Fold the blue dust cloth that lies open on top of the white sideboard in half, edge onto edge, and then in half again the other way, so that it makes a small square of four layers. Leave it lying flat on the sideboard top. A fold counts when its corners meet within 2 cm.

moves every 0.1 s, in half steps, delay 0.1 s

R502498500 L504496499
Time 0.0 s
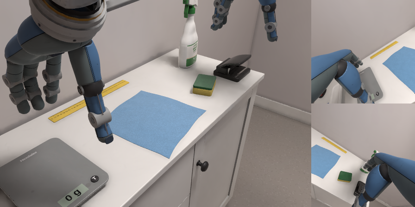C535 R565575452500600500424500564153t526483696i537667699m507668700r478668694e647422393 L456582350500600500576500436154t526517696i537333698m507332700r478331694e533434278

hold
Li501500500m501500500r500517502
L502496500i503500500m502500500r500566490
R504496499 Li504500500m503500500r502593454
Lm503500500r504579417
Lr504536427
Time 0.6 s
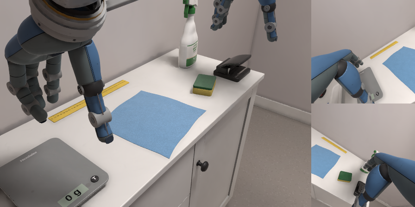C535 R565575452500600500424500564153t526483696i537667699m507668700r478668694e646422393 L456582350500600500576500436154t526517696i540333699m510332700r479416665e533433278

Lr502507460
hold
Lr500500497
hold
Ri501500500m501500500r500484502
Ri503500500m502500500r500434490
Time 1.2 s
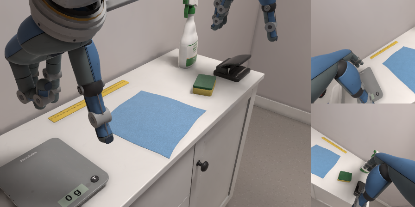C535 R565575452500600500424500564153t526483696i537667699m507668700r478668694e647422393 L456582350500600500576500436154t526518696i541333699m511332700r482435607e533434278

Ri504500500m503500500r502406454
Rm503500500r504420417
Rr504464426
hold
hold
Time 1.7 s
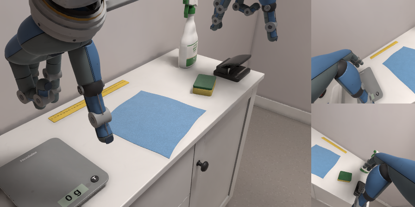C535 R565575452500600500424500565153t526483696i541667699m511668700r481564618e646422392 L456582350500600500576500436154t526518696i541333699m511332700r482435607e533434278

R502498500t500501500i501498501m500499500 Lt500499500i501502501m500501500
R496502497t500509502i501487501m500491500r500500499 L506498503t500491502i501513501m500509500
R489504491500498500500t500514502i500485501m500488500 L509502507t500486502i500515501m500512500
R478510487500496500500t500514502i500489500m500488500 L516506514t500486502i500511500m500512500
R469514482500494500500i500490499m500488500 L519510520500502500500i500510499m500512500
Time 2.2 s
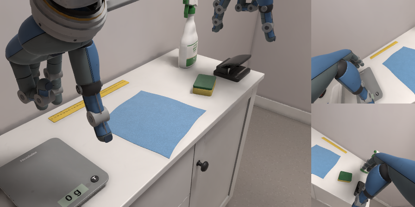C535 R564575451500600500423500564142t526489698i542654700m511660700r482565607e646422393 L456583350500600500576500436142t526511698i542346700m511340700r482435607e533434278

R459520477500492500500t500504500i500489500m500488500 L526512527t500496500i500511500m500512500
R448522473500490502500i500489500m500488500 L529516533i500511500m500512500
R437528468500488502500t500502498i500487500m500488500 L533520538500504502500t500498498i500513500m500512500
R430532463500486502500t500508499i500488500m500488500 L538524541t500492499i500512500m500512500
R422534460500484502500t500510500i500488500m500488500 L543526547500504500500t500490500i500512500m500512500
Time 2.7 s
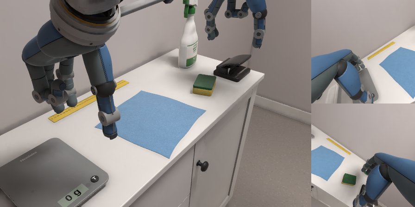C535 R555580447501600500420501560114t527499698i542638700m511641700r482565607e639426393 L460586356500600500576500435115t527501698i542362700m511359700r482435607e535435284

R420538456500484502500t500511500i500488500m500488500 L543526549500504500500t500489500i500512500m500512500
R418538458500484502500t500511500i500488500m500488500 L545526551t500489500i500512500m500512500
R418538456501484504500t500511500i500488500m500488500 L545526549500504500500t500489500i500512500m500512500
R418538456501484504500t500511500i500488500m501488500 L545526551t500489500i500512500m500512500
R418538456501486504500t500511500i500488500m501488500 L545528551500504500500t500489500i500512500m500512500
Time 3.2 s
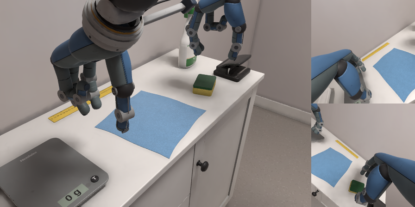C535 R541587440502600500414502552081t527514698i542620700m511624700r482565607e628434393 L467591364500600500574500433082t527486698i542380700m511377700r482435607e538438294

R418538456501486504500t500511500i500488500m500488500 L545526551t500489500i500512500m500512500
R420538456501486504500t500511500i500489500m500488500 L545526549500504500500t500489500i500512500m500512500
R422534458501486504500t500512500i500494500m500489500 L543526547502504500500t500488500i500506500m500511500
R426532459501486504500t500512500i500496500m500495500 L540524545502504500500t500488500i500504500m500505500
R433528465501488504500t500512500m500496500 L536520540502504502500t500488500m500503500
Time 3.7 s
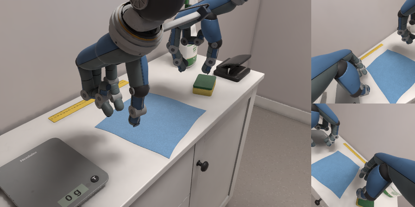C535 R522596430502600500409502542043t527533698i542601700m511603700r482565607e617444393 L476598375500600499573499431043t527467698i542400700m511397700r482435607e542442304

R441526467501488504500t500513500 L533518536t500487500
R452520474501490504500t500502499i500498499m500497499 L528516529500502500500t500498499i500502499m500503499
R461516479501492504500t500507498i499495499m500496498r500500497 L525512525500502500500t500493498i499504499m500505499r500500497
R470512486501494504500t500502500i500499500m500499500r499500500 L519506520t500498500i500501500m500501500r500501500
R478508487t500509499i500498500m500498500r500500498 L516504516t500491498i500502499m500502499r500500498
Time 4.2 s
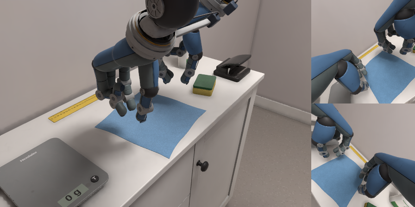C535 R510602424501600500406501534025t527546697i541597699m511598699r482565606e610452393 L482602382500600500571500430026t527454697i541403699m511402699r482435606e545445311

R487504492t501514497i500496498m499496498r500500495 Lt501486497i500505498m500504498r500500495
Rt499501500i500502500m500502500r500500501 Lt500501500i500498500m500499500r500500501
Lt500500501i500499500m501500500r500500501
Lt499507503i500495502m500495502r500500504
Rt500497501 Lm500497501
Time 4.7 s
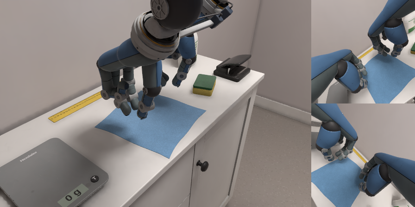C535 R507603423500600500406500533018t527554697i541597699m511598699r482565605e609454393 L484603384500600500571500430017t527447697i541404699m511404698r482436605e546446313

hold
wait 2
R504494499 L504494499
R506492499
hold
R504494499 L504494499
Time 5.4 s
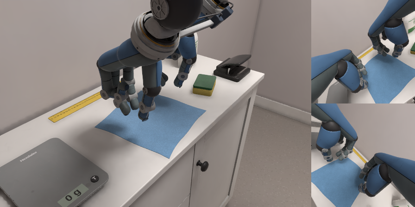C535 R507603423500600500406500533022t526551698i541598699m511599699r481565606e609454393 L484603384500600500571500429023t526450698i541401700m511401699r482435606e546446313

hold
hold
hold
R500512500 L500512500
R498530500 L496528501500502500500
R496554503500500498500 L494554503
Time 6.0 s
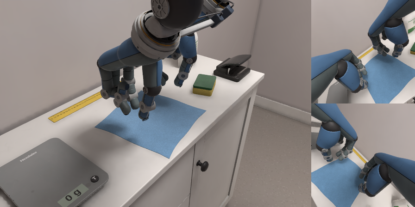C535 R507603423500600500406500533022t526551698i541598699m511599699r481565606e609454393 L484603384500600500571500429023t526450698i541401700m511401699r482435606e546446313

R495570505 L492570503
R496570503 L494572503
R500562502500500500500 L498562500
R504546499 L502546498
R504530499 L504530497
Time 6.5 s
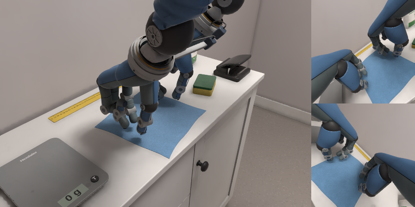C535 R506615423502600500406502533022t526551698i541598699m511599699r481565606e604463395 L482615385501600499570499429023t526450698i541401700m511401699r482435606e540455316

R504516499 L504516499
hold
hold
L502498500
hold
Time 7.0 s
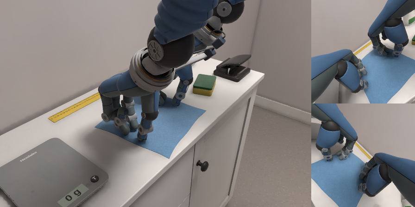C535 R506620423501600500406501533022t526551698i541598699m511599699r481565606e602467396 L483620385500600500570500429023t526450698i541401700m511401699r482435606e539458318

hold
R502500498 L502500500
R502504498 L502504500
R502504500
R502502500
Li501500500
Lt500499499
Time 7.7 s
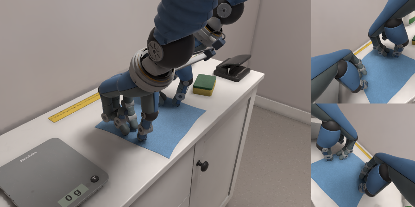C535 R506621423501600500406501533022t526551698i541598699m511599699r481565606e602467396 L482620385500600500570500429023t526450698i541401700m511401699r482435606e539459318

Ri501501500 Li501499500
Li500499500
Ri501502501
hold
R504506499 Li500498500
R504508499i500502501
R504510499
Lt500501500
Ri500503501 Lt500498500i500501500m500501500r500500499
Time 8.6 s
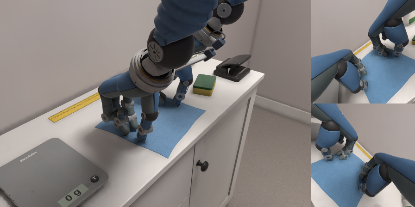C535 R506621423501600500406501533022t526550698i542598700m511599699r481565606e602467396 L482621385500600500570500429022t526449697i542401699m511401699r482435606e538459318

Lt501495499i499502500m500503499r500500495
Rt500501500i500504501 Lt501493499i499503500m500504499
Lr500500495
Lt500498500i500501500r500500495
Rt500502500i500504501 L504502497t499501500
L504506497t499503501m500499501r500499496
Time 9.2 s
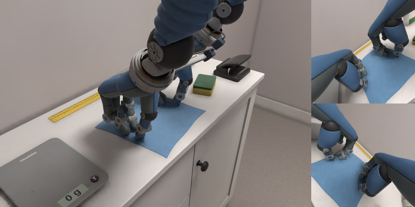C535 R506621423501600499406501533022t526550698i541598700m511599699r481565606e602467397 L482621385500600500570500429012t527442696i541404699m511405698r482435600e538459318

Ri500505501 L504508497r500498498
R504510499 Lt500503501i501499501r500499501
Ri501504501 Lr500500503
Ri501504501 Lr500501504
Lr500501504
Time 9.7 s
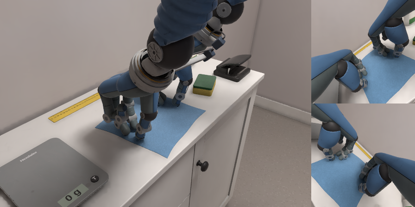C535 R506621423501600499406501533022t526551698i541599700m511599699r481565606e602468397 L482621385500600500570500429014t527444697i541405699m511404699r482434598e538459318

Ri501504501 Lr500501504
hold
Rt500506500i501498501m500497501 Lt499501500i500499500r500500502
R504506499i500496501m500496501 L506506497t500495499i500502499m500503499r500499500
R504504497i500495500m500495500 L506502497t501487496i499505498m500507497r500499496
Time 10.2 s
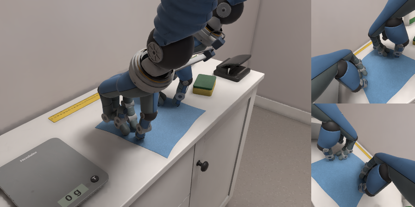C535 R506621423501600499406501533022t527551698i542599700m511599699r481565606e602468397 L482621385500600501570500429014t527444697i541405699m511404699r482435603e538459318

R506504497t500506500i500493500m500494500 Lt501482495i499508498m500509497
Rt500505500i500493500m500494500 Lr500500495
Rt500506500i500493500m500494500 Li499505499r500499496
Rt500506499i500492499m500494499 Lt500495498i499504499m499503499r500499496
Rt500506500i500492499m500494500 Lr500499496
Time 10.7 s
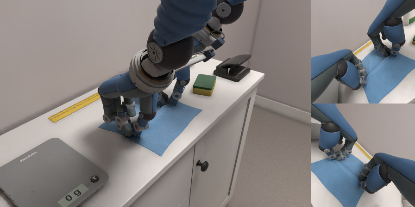C535 R506620424500600500406501533005t527559699i542590701m511590700r481565606e602467396 L482621385500600500570500429000t528429693i541412697m511413696r482434597e538459318

Rt500506500i500492499m500494500 Li500504499m500503499r500499496
Rt500505500m500495500 Lt501495499r500499496
Rt500505499i499497499m500499499 Lr499499497
Rt500511497i498493498m499495498r500500498 Li499504499m500503500r499499498
Rt501519493i497490496m499492496r500500495 Lt501494498i499505499
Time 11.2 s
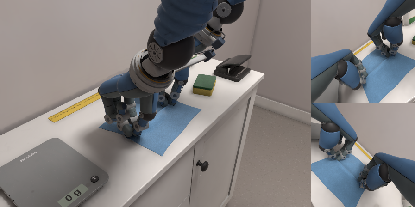C535 R506620423501600500406501533000t527564699i543583700m511583700r481565606e602467396 L482621385500600500570500429000t528429693i541412698m511414696r481432591e538459318

Rt502524491i497488496m499489495 Lt501493498
Rr500500495 Li499506499m500504499
Rr500500495 Lt501492497i499506498
L504500497t501491497i499506498
Rr500501496 Li499507498m499504498
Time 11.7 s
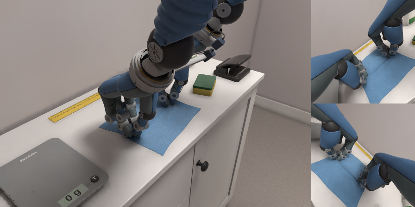C535 R506621423501600500406501533000t526567698i542579700m511581699r481565599e602467396 L482621385500600500570500429000t528429694i541413698m511416697r481432590e538459318

Rr500501496
R504502499i497491496r500501496
R504496499t502512495i500503500m499497497r500499500 L504496499t500498499i499501499m500499500r501501503
R504490499t501492499i500513500m500510500r500499507 L504490499t499514502i500491500m501489501r501503509
R504486499t501484500i501519501m501519501r500499512 L504484499t499526504i501488501m501479503r500501511
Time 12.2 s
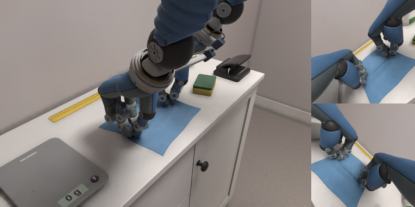C535 R506621423501600500406501533000t526568698i542580700m511582699r481566594e602467396 L482621385500600500570500429000t528429694i541413699m510416697r481432591e538459318

R502484500t500476501i501523502m500515501r500499509 L502482500t499522503i500491500m501482502r500500510
R502484498i499514500m500516501r500500506 L502484500t499516502i500488501m500488501r500501508
Ri499508499m499509500 Lm500496500
hold
R504498499 L502496500t500501500
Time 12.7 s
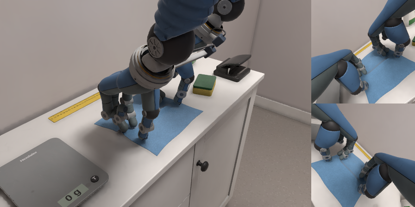C535 R506619423501600500406501533034t527545698i542604700m511605700r481564606e603465396 L482619385500600500570500429035t526456698i541396700m511394699r482435606e539457318

hold
hold
hold
hold
R498500502 L493500505
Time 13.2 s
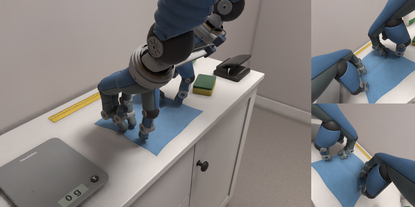C535 R506619423501600500406501533036t527544698i542606700m511606700r481565607e603465396 L482619385500600500570500429037t526456698i541394700m511394699r482435606e539457318

R496504503 L485506510
R496510503 L485510510
R500514500 L491514507
R502510500
hold
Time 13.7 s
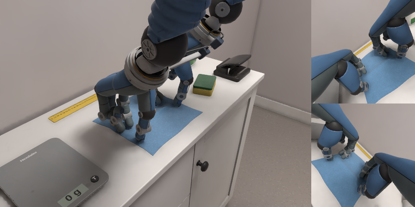C535 R505621424501600500406501533036t527544698i542606699m511606700r481565607e602467396 L480621387501600500570499429036t526456698i541395699m511394699r482435606e538460318

Li501498500
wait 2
Rt499499500
Rt499505500i500496500m500495500 L504502497t500495500i500503500m500504500
hold
Ri500496500m500495500 Li500504500m500504500
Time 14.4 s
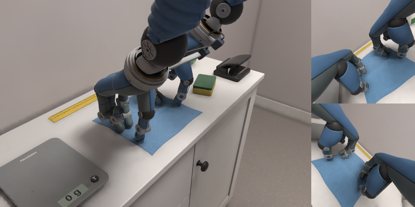C535 R505621424500600500406500533035t526544698i542605699m511605700r481565607e602468396 L480621387500600500570500429036t526456698i542394699m511395699r482435606e537460318

Rt500504500i500496500m500495500 Lt500495500i500504500m500504500
Ri500496500m500495500 Lt500495500m500504501
Rt500504500i500496500m500495500 Lt500494499i500504500m500505500
Rt500504500i500496500m500495500 Lt500493499i500504500m500505500
Rt500504500i500496500m500495500 Lm500506500
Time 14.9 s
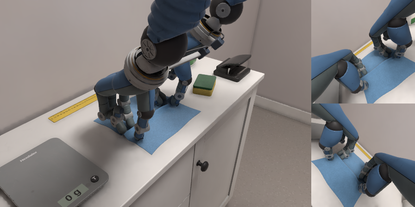C535 R505621424501600500406501533021t526550698i542598699m511597699r481565607e602468396 L480620387501600500570499429025t526451698i542400699m511402700r482435606e537460318

Rt500505500i500496500m500495500 Lt500496500i500504500m500505500
Rt500505500i500496500m500495500 Lt500496500i500504500m500505500
Rt500505500i500496500m500495500 Lt500496500i500504500m500505500
Rt500506500i500496500m500495500 Lt500495500i500504500m500505500
Rt500506499i500496500m500495500 Lt500495500i500504500m500505500
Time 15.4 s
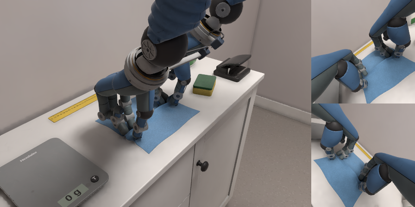C535 R506621424501600500406501533009t526555698i542592699m511589700r481565607e602468396 L480621387500600500570500429012t526446698i542406699m511410700r482435606e537460318

Rt500507499i500495500m500495500 Lt500494500i500504500m500505500
Rt500508499i500495500m500495500 L502504500t500493499i500504500m500505500
Ri500495500m500496500 Lt500492499i500504500m500506500
Rt500501500i499495500 Lt500492499i499505500
Ri499494499m500499499 Li499505500
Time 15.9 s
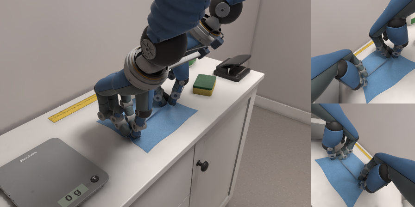C535 R505621424501600500406501533000t526560699i542587700m511583700r481565607e602468396 L480620387501600500570499429000t526441699i542412700m511417700r482435606e537460318

Rt500507498i499497499m500496498 Lt500498499i500505500m500501499
Rt501516495i498494497m499493496r500500496 Lt500496499i500504500m500502499
Rt502524493i497491496m499489495r500500495 Lt501488496i499504498m499506497r500500498
Rt502526491i497489495m499488494r500500495 Lt502480494i498506497m499509496r500500495
R504504499i498489496r500500495 Lt502474491i497508496m498512494
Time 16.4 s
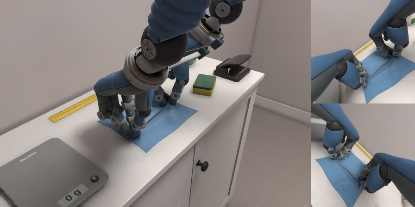C535 R505621424501600500406501533000t526560699i542585700m511583700r481565603e602468396 L480620387500600500570500429000t526441699i542418700m511418700r482435606e538460318

Rr500500495 Lr500500495
Rr500501495 Lr500500495
Rr500501496
Rr500501496 Lr500499496
Rr500501496 Lr500499496
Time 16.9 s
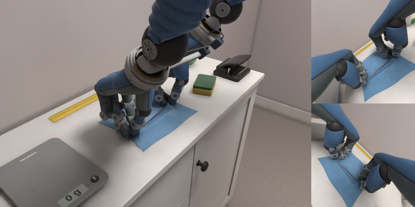C535 R505621424501600500406501533000t527560699i542585700m512583700r481566596e602468396 L480620387500600500570500429000t528435697i541418699m510419700r482435597e538460319

Rr500501496 Lr500499496
Rr500502497 Lt501479493r500499496
Rr500502498 Lr500498497
Rr500502499
Lr500498498
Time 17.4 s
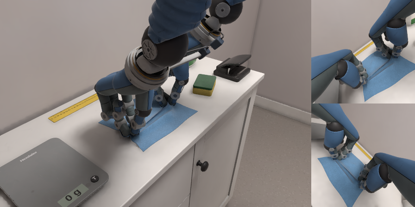C535 R505621424501600500406501533000t527560699i542585700m512583700r481568590e602468396 L480620387500600500570500429000t528435698i541418699m510419700r482433591e538460318

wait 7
R504498499 L503500494
R504490499500500502500 L503490494
R506478497 L505478493
R508462497 L507464493
R511448494 L511452492
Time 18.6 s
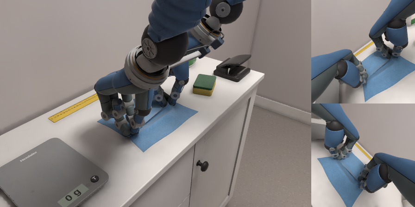C535 R505620424501600500406501533000t527561699i542585700m512583700r481569590e602467396 L480619387500600500570500429000t528431697i541418699m510423698r482431590e538459318

R517442492 L515444492i498509496
R517446490 L519446489
R517456492 L517456490i498510496
R511470492 L513468494
R510484497 Lt499494497i499505498m501497499r500501502
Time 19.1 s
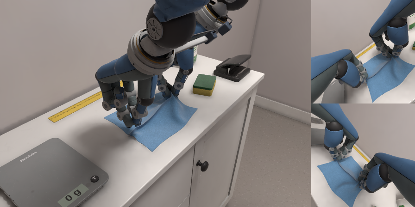C535 R508610422499600500406499533000t527561699i542584700m512583700r481569590e606458394 L482610385500600500570501429000t529431697i541416699m510424698r482431590e542451315

Lt499494498r500502504
Lt499492497i499506498m500499499r500501502
Lt499493497i499506498m499500500r500499497
Lt499500499i499503499m500497501
Lt498503500i500501500m500495502r500499498
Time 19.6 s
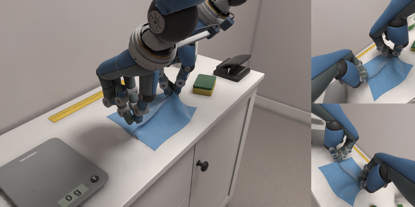C535 R509609422500600500406500533000t527561699i542584700m512583700r481569590e607457394 L483608385500600500570500429000t529431696i542415700m510421697r482432591e543450314

R502496498 Lt498503500r500501503
L503498504t499503500i500499500m500495502r500501505
L505502509t500508501i501492501m500491501r500502508
L507508521t500514501i502487501m500486501r500504511
L508516531t500514501i500486500m500486500r500503511
